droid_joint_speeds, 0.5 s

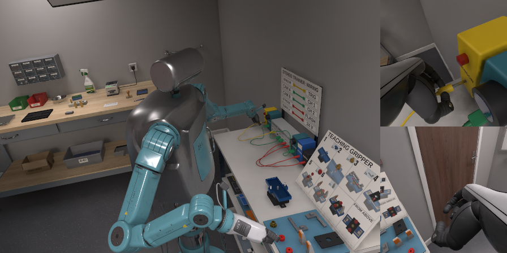R joints -19 42 34 134 56 -64 60, 398 -361 263, 39 60 -70, 84 -54 0, 12, tips 17 28 106, 18 66 108, 6 43 74. L joints 1 44 29 59 12 -59 95, 302 765 27, 43 6 -90, 45 -88 15, 2, tips 17 -34 105, 19 -58 107, 7 -45 63. Torso joints 420. Base. Camera 424 -960 933, -30 84 -45, 95 28 -13

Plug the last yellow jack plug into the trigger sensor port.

[0.00, 0.00, 0.00, 0.00, 0.00, 0.00, 0.00, 0.88, 0.000, 0.000, 0.000, 0.000, 0.000, 0.000, 0.000, 0.000, 0.000, 0.02, 0.00, -0.01, -0.02, 0.00, 0.01, 0.00, 1.00, 0.003, -0.021, -0.013, 0.004, 0.018, -0.015, 0.000, 0.000, 0.000, 0.000, 0.000, 0.000, 0.000]
